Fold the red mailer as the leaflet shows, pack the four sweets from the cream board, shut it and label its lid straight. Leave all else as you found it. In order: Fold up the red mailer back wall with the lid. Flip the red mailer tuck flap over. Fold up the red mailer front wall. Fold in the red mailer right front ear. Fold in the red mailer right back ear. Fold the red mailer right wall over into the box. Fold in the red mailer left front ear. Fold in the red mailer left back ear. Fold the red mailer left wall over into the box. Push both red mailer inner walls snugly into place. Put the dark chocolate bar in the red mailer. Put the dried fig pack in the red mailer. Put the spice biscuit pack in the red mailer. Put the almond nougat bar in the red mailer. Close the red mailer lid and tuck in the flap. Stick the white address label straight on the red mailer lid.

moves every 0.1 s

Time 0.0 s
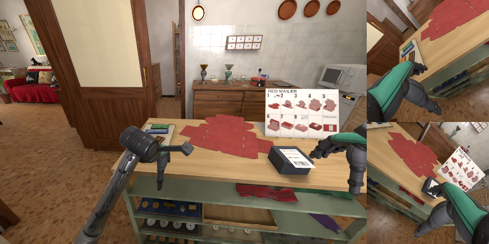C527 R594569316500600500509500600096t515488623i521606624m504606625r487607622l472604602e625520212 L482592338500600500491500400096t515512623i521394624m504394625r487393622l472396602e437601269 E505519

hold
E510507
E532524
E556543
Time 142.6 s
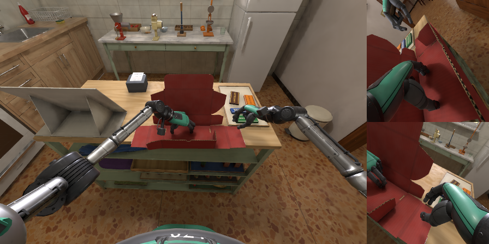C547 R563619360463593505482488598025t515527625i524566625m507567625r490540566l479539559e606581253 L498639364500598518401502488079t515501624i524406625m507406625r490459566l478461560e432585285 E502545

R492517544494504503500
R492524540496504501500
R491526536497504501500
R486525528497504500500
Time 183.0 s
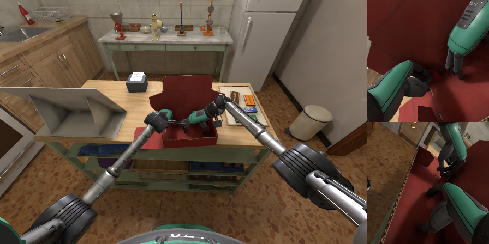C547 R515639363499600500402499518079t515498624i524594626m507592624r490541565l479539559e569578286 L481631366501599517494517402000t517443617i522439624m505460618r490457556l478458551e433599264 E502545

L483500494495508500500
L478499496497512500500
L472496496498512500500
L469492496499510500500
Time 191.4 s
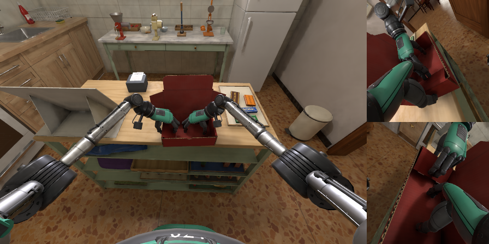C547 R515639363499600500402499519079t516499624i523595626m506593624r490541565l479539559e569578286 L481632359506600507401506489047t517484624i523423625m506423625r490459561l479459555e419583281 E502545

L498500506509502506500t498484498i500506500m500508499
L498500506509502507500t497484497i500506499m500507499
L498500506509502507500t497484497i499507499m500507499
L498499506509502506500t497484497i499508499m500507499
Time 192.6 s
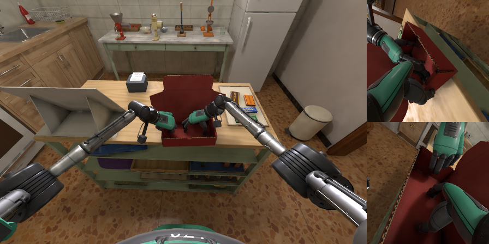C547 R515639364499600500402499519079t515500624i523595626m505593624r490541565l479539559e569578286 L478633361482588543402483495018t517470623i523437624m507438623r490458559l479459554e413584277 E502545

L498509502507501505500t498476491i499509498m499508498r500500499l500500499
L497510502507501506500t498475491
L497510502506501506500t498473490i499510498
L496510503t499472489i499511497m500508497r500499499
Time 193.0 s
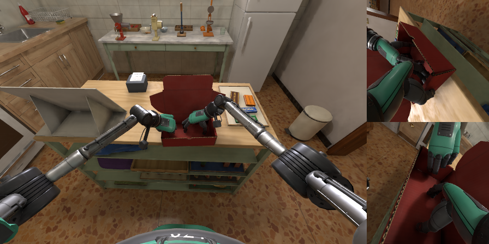C547 R515639364500600500402499520079t515500624i522595626m505593624r490541565l479539559e569578287 L478633361478583552403478494018t516470624i523436624m506439624r490459559l478459553e412585275 E502545

R503517497 Lt499471489m500508497
Lt499470487i499512496m500509496
hold
Lt499468486i499513496m500510496r500500499l500499499
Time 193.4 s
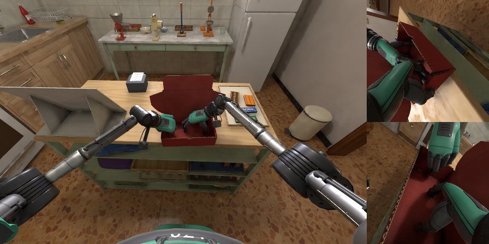C547 R515639364500600500402499519079t515500624i522595626m505593624r490541565l479539559e569578287 L478633361478583552403478494017t516470623i522437624m506439623r490458558l478459553e411585275 E502545

hold
Lt500467485i499513496m500510496
hold
Lt500466484i499514496m500511496r500499499
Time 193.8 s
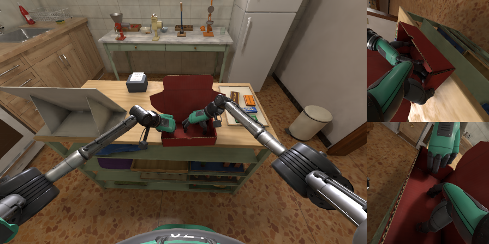C547 R515639364499600500402499519079t515500624i522595626m505593624r490541565l479539559e569578287 L478633361478582552403477494014t516468623i523438623m506440623r490458557l478458552e411585275 E502545

Lt500465483i499514495l500500499
hold
Lt501466483i498511496m499510496
Lt502468484i498511496m499510496
hold
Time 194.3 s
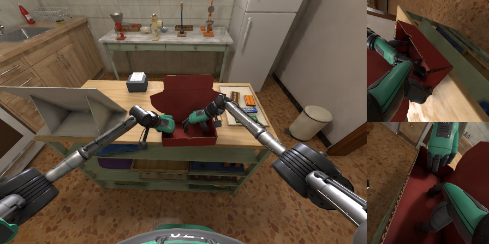C547 R515639364499600500402499519079t515499624i522595626m505593624r490541565l479539559e569578287 L477634361477582552403476494004t514463622i522443622m505444622r490457556l478458551e411585274 E502545

Lm500510496
L502506504i499511496
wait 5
Lt503467483
hold
hold
L502508504
L502510504
L502513503t506467483i498511495m499512494
L502514503
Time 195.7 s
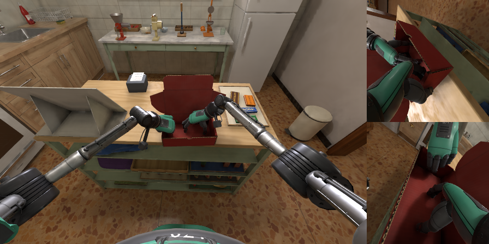C547 R515639364499600501402499519079t515499624i522595626m505593624r490541565l479539559e569578287 L477634362477582553403476494004t514464622i522445622m506445622r490457556l478458551e412585275 E502545

L501514504
L501515503
L501515503
L501515503
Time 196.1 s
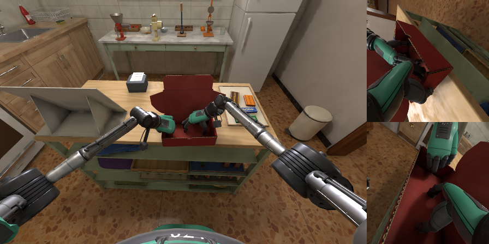C547 R515639364499600501402499520079t515499624i522595626m505593624r490541565l479539559e569578287 L477634362477582553403477494004t514465622i522446621m506446621r490457556l478458551e412585275 E502545

L501515503
L500516503
hold
hold
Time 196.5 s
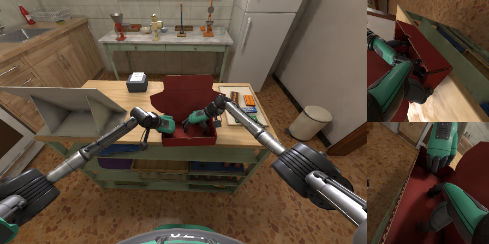C547 R515639364499600501402499520079t515499624i522595626m505593624r490541565l479539559e569578287 L477635362477582553403477494004t514465622i522446621m506447621r490457556l478458551e412585275 E502545

L500515503
L500503504499500500500
hold
hold
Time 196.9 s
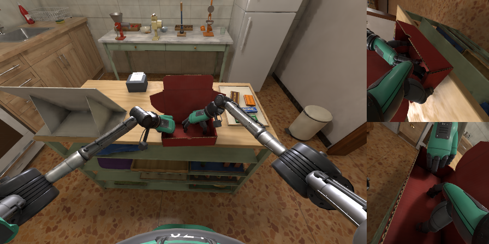C547 R515639364499600500402499519080t515499624i522595626m506593624r490541565l479539559e569578286 L477634361477582553403477494004t515465622i522446622m506446622r490457556l478458551e411585274 E502545

hold
L501504504
L500502503
hold
L501502503
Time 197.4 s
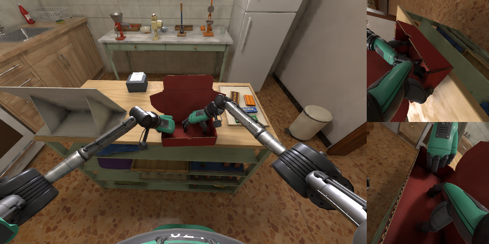C547 R515639363499600500402499519080t515499624i523595626m506593624r490541565l479539559e569578286 L477634361477582552403477494004t515464622i522445622m506445622r490457556l478458551e411585274 E502545

hold
L500501502
hold
Lt504467483i499511496m499512493
hold
Lt503476490i499508497m500509495
Lt501493498i499502499m500503499
Lt500501500i499500500m500499500
Li500498500
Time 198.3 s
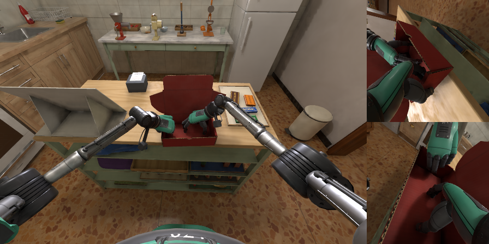C547 R515639363499600500402499519080t516499624i523595626m506593624r490541565l479539559e569578286 L477634361477582552403477494006t515466623i522444622m506445622r490457556l478458551e411585274 E502545

Lt500501499i500498500m500497500
Lt500501499i500497500m500497500
Lt500506500i500493501m500493501r500501502l500500501
Lt500507501i501490502m500492502r500502503l501502503
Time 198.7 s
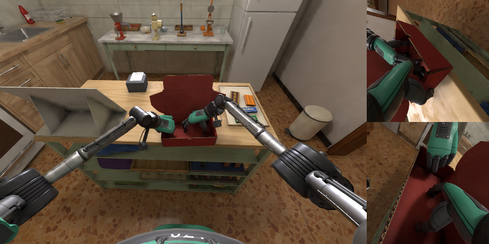C547 R515639363499600500402499519080t516499624i523595626m506593624r490541565l479539559e569578286 L477634361477582552403477494013t515469622i522440623m506441623r490457557l478458551e411585274 E502545

Lt500505502m500493502r500503504l501501503
Li501497502r500501506l501502505
L500502502499500500500m501498501
L501501503496500499500r500500504l500500503
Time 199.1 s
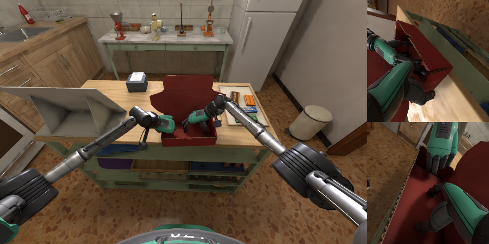C547 R515639363499600500402499519080t516499624i523595626m506593624r490541565l479539559e569578286 L477634361477582552403477494026t515474624i523432625m506434625r490459563l479461557e411585274 E502545

L500500503493499497500m500499501l500500502
L498497502486499492500r500500502l500500502
L496494501480498487500
R503516497 L495492500477498485500
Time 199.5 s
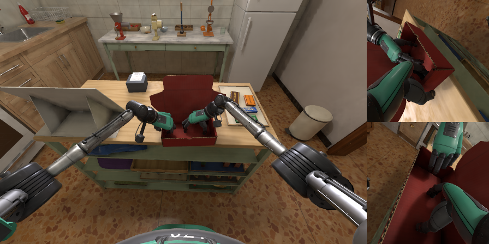C547 R515639363499600500402499519080t516499624i523595626m506593624r490541565l479539559e569578286 L476633360486592535401486496026t515474624i523433626m506433626r490459566l478461559e412583277 E502545

L495492500477498484500
L495493500477498484500
L496496501479499484500
L498503501487499485500
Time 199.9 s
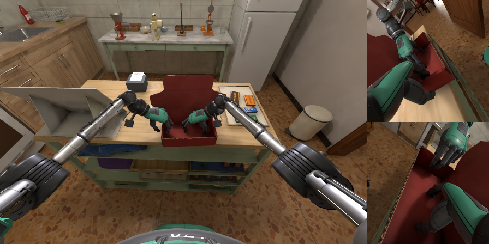C547 R515639363499600500402499519080t516499624i523595626m506593624r490541565l479539559e569578286 L475630358508600503400508495026t515474624i523433626m506433626r490459566l478461559e417581282 E502545

L501509501495499487500
R503516496
L500505501500500498500
hold
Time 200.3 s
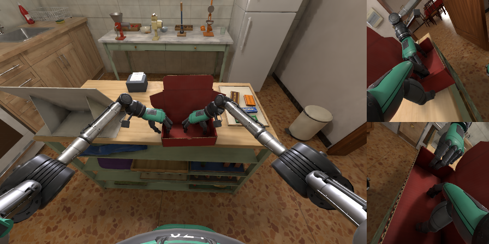C547 R515639363499600500402499519080t516499624i523595626m506593624r490541565l479539559e569578286 L476631358521598500402521493026t515474624i523433626m506433626r490459565l478461559e418582281 E502545

hold
Lr499501501
L500507501
L500510501
L499513501
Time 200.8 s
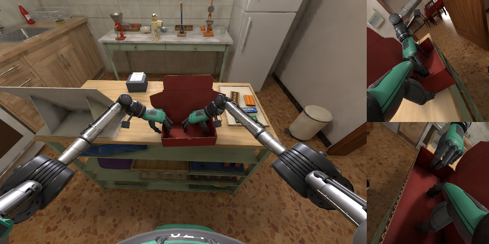C547 R515639364499600500402499519080t515499624i523595626m506593624r490541565l479539559e569578286 L476632358521598501403521494026t515474624i523433626m506433626r489460565l478461559e418583282 E502545

L498516501r500500502
L498518500
L498519500r501500503
L498520500
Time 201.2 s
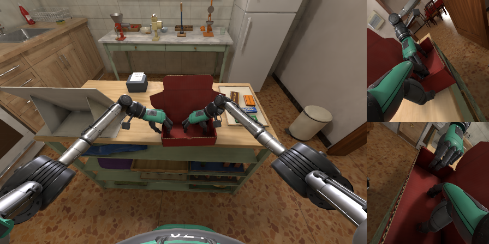C547 R515639364500600500402499519080t515500624i522595626m505593624r490541565l479539559e568578287 L476632359522598503403522494026t515474624i523433626m506433626r490459563l478461559e419583282 E502545

R503517497 L498521500
Lr500500505
Lr500501507
hold
Lr500501508
Lt500502500i500498500m500498500
hold
Lr500500508
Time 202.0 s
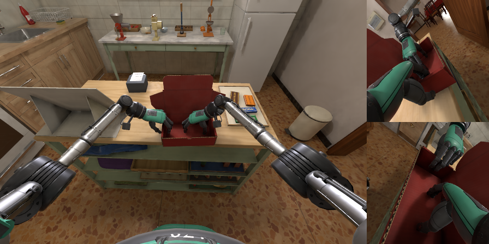C547 R515639364500600501402499519080t514500624i522595626m505593624r490541565l479539559e569578287 L477632359522598504403522494028t515475624i523432626m506432626r490460563l478461559e419583282 E502545

Lr500500509
hold
Lr500500509
L497519500r500500510
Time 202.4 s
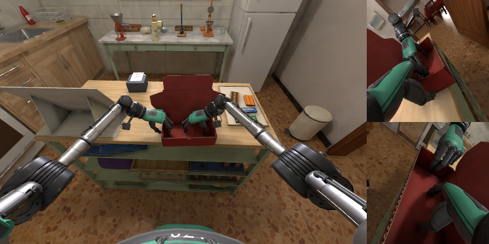C547 R515639364500600501402499519080t514500624i522595626m505593624r490541565l479539559e569578287 L477632359522598504403522494029t515476624i523431626m506431626r490460564l478461559e418583282 E502545

L497513500
L498506500
L499500501496500499500r500500507
L500497501497500496500r499500506
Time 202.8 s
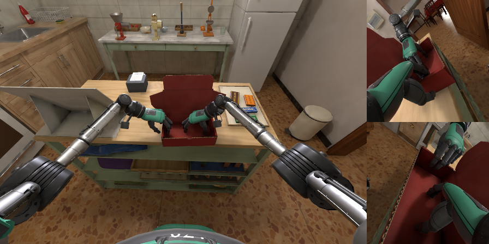C547 R515639363499600500402499519080t515499624i523595626m506593624r490541565l479539559e569578286 L476631358522598502403522494029t515476624i523431626m506431626r490461571l478461559e418583281 E502545

R503517497 L501501501498501493500r499499503
L502506501499500491500r500500498
R503516497 L501507501500500494500r500498496
L500507501r500499497
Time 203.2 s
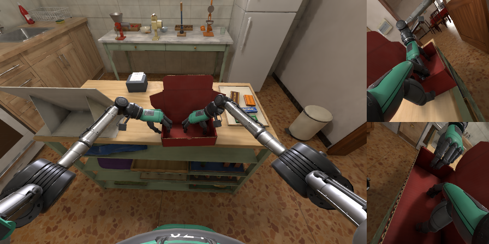C547 R514639363499600500402499519080t515499624i523595626m506593624r490541565l479539559e569578286 L477631358532595502406532494029t515476624i523431626m506431626r490460570l478461559e419584280 E502545

Lr500500497
hold
Lr500501498
L500507502r500501498
L499510502r500501498
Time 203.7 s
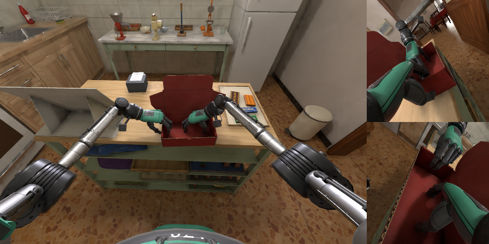C547 R514639363499600500402499519080t516499624i523595626m506593624r490541565l479539559e569578286 L477632358533594502406533494029t515476624i523431626m506431626r490459566l478461559e419584280 E502545

L499512501
R503516497 L498515501r501501500
L498517501
L497519500
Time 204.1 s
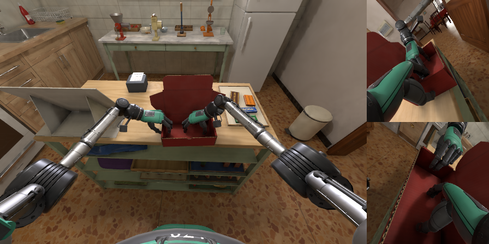C547 R514639364499600500402499519080t515500624i523595626m506593624r490541565l479539559e568578287 L477632359533594503406533495029t515476624i523431626m506431626r490459563l478461559e420585281 E502545

R503517498 L496520500r500502503
L496521500
Lr500503504
Lr500503505
Lr500503506
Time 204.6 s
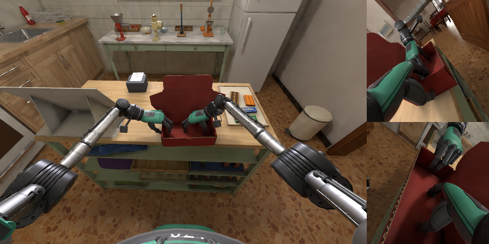C547 R514639364500600500402500519080t515500624i522595626m506593624r490541565l479539559e568578287 L477632359533594505406533496029t515476624i523431626m506431626r490459562l478461559e420585281 E502545

hold
L496520500495499502500t500497500i500504500m500504500r500501505
L497518501498499508500t500495500i500506500m500506500r500500504
L499516502502499513500t500495500r500500503
L501513503504499515500t500495500i500506500m500506500
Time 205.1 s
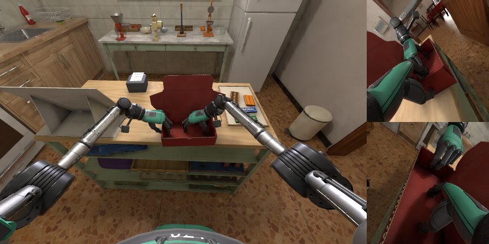C547 R515639364500600500402499519080t515499624i523595626m506593624r490541565l479539559e568578287 L477633360524597509403524496020t515472624i523436626m506436626r490459562l478461559e418585280 E502545

L502510503504498515500t500496500i500506500m500506500
R503518497 L503507504505498515500t500496500i500506500m500506500
R503517497 L504505505505499515500t500496500i500506500m500506500
L504502505506499516500t500496500i500506500m500506500
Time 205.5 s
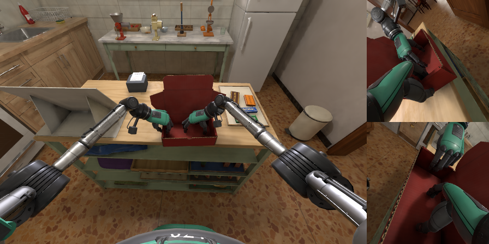C547 R515639364499600500402499519080t515499624i523595626m506593624r490541565l479539559e569578286 L477633360503598519400504495009t515467625i523443626m506443626r490460563l478461559e416584279 E502545

L504501504507500515500t500501500i500506500m500506500
L502502503507500511500t500489497i499505498m500505497r500500501
L500503502507501507500t502473489i497511494m499510493r500500498l501500498
L499504501507502505500t504459479i496516491m499515489r500500497
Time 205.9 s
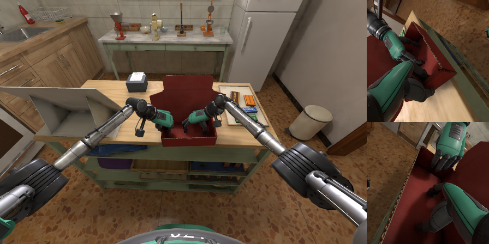C547 R514639363499600500402499519080t515499624i523595626m506593624r490541565l479539559e569578286 L477633361486595529401488494005t516467625i523447625m506447625r490460565l478461559e415583279 E502545

L499505501507502505500t504459478i496518490m498517489r500500497l501499497
L498506501507501505500t504464482i496517492m500515491r500500497
L498507501507501506500t504462479i496519491m500517490r500500497l501500498
L497508501507502506500r500500497l500500498
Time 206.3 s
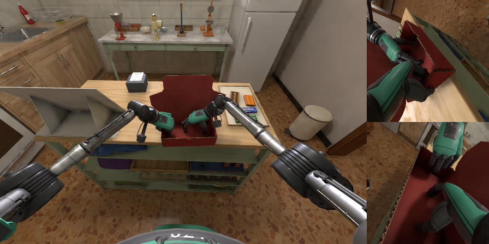C547 R514639363499600500402499519080t515499624i523595626m506593624r490541565l479539559e568578286 L477634361481590540402482494003t517465624i526447625m505447624r490460561l479460556e413584277 E502545

L496509500506502506500t503461478i493518491l500500498
L495510501506501506500t504462479r500499497l500500498
L495511501506501506500
Lt504462479i497520490r500499498l500499498
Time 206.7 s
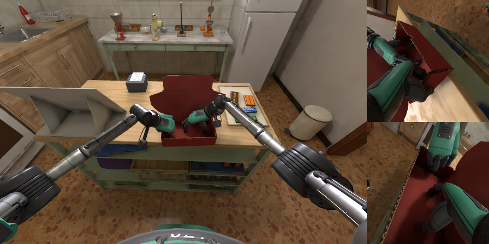C547 R514639364499600500402499519080t515499624i523595626m506593624r490541565l479539559e568578287 L477634361477585548403476495003t516465624i522446625m505447625r490459558l479460553e412584275 E502545

hold
hold
Lr500499499l500499499
hold
hold
Lt503462479i496519491r499499499
hold
L494510502
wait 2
L494511502
L494513502
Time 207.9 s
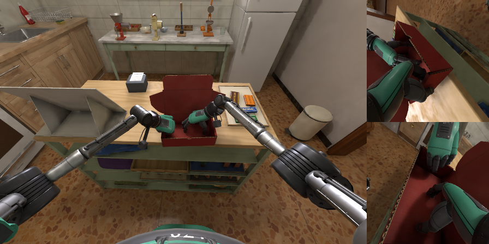C547 R514639364500600500402499519080t515500624i523595626m506593624r490541565l479539559e568578287 L477634361476583550403475495003t515465624i522446625m505447625r490457556l478458551e411585275 E502545

L494515502
L494517502t505461479m500517489
L494518502
hold
L493519502
hold
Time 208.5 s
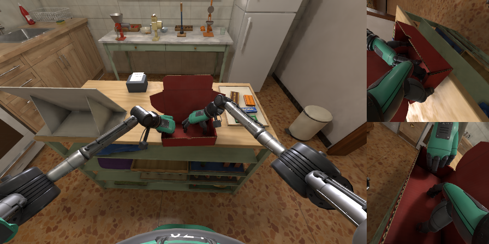C547 R514639364500600500402499519080t515500624i523595626m506593624r490541565l479539559e568578287 L477634361476583551403476495003t515466624i522447625m506447624r490457556l478458551e412585275 E502545

hold
hold
L493519502
hold
hold
L499503504499500500500
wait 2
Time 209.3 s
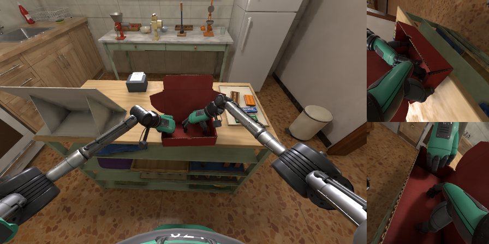C547 R515639363499600500402499519080t515499624i523595626m506593624r490541565l479539559e569578286 L477634361477583550403476495003t516466624i522447625m506447624r490457556l478458551e412585275 E502545

hold
L500501502500500500500
hold
hold
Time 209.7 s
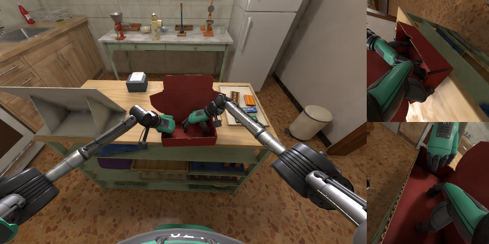C547 R515639363499600500402499519080t516499624i523595626m506593624r490541565l479539559e569578286 L477634360478583550403477495004t516466624i522446625m506447624r490457556l478458551e411585274 E502545

hold
Lt503464483i497517492m499515491
Lt501483494i499508497m500507496
Lt500501500i499500500m500499500
Li499499500
Lt499501500i499498500m500498500
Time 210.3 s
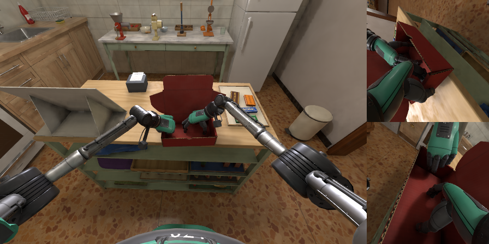C547 R515639363499600500402499519080t516499624i523595626m506593624r490541565l479539559e569578286 L477634361477583551403477495007t516468624i523445625m506446624r490457556l478458551e411585274 E502545

Lt500501500i500498500m500498500
Lt500503499i500496500m500496500
Lt499508499i500488500m500489500r500500503l501502502
Lt499506500m500489501r500501504l500501503
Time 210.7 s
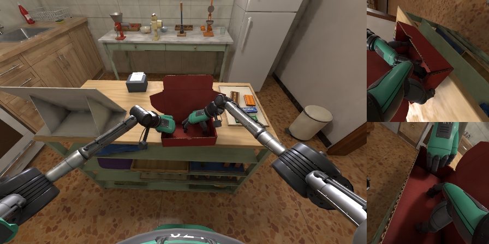C547 R515639363499600500402499519080t516499624i523595626m506593624r490541565l479539559e569578286 L477634361477583551403476495016t516472624i523440625m506441624r490458556l478459552e411585274 E502545

Lt499502501i501493501r500502507l501502506
Lr500501504
Li501500500r500500504l500500503
L500502502499500500500m500499500r500500502l500500502
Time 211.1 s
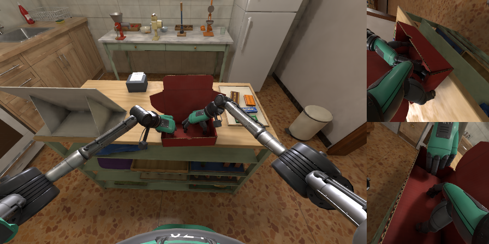C547 R515639363499600500402499519080t516499624i523595626m506593624r490541565l479539559e569578286 L477634361477583551403476495026t515474625i524433626m506433625r490459563l478461557e412585274 E502545

L498503502497499501500r500500502
L495504502495499501500r500500502
L494501502490499495500l501500501
L494495502483498489500r500501501
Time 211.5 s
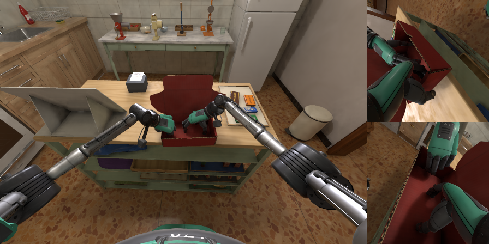C547 R514639363499600500402499519080t516499624i523595626m506593624r490541565l479539559e569578286 L476634360478587544403478496026t515474625i524433625m506432625r490459565l478461559e412584276 E502545

L493493502479497485500
R503516497 L494493502477497483500r500501501
L495493502477497483500
L496493502478498483500
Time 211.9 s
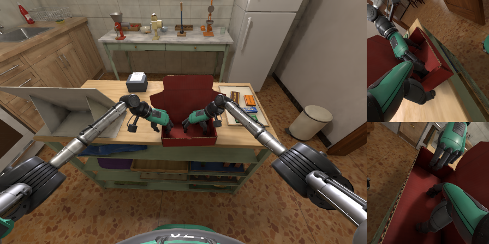C547 R515639363499600500402499519080t516499624i523595626m506593624r490541565l479539559e569578286 L475631359499599513400500495026t515474625i524433625m506432625r490460566l479461559e415582280 E502545

L498500501485498484500
L501507502493499486500
L501510501498500491500
L501506502500500496500
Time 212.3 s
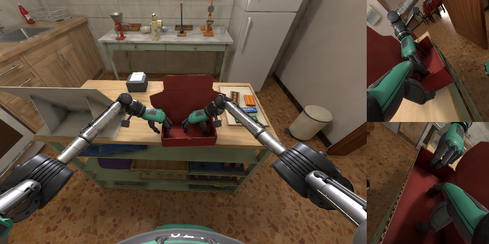C547 R515639363499600500402499519080t516499624i523595626m506593624r490541565l479539559e569578286 L475632358519598500402519493026t515474625i524433625m506432625r490460566l479461559e418582282 E502545

hold
hold
hold
L499507501
L499510501
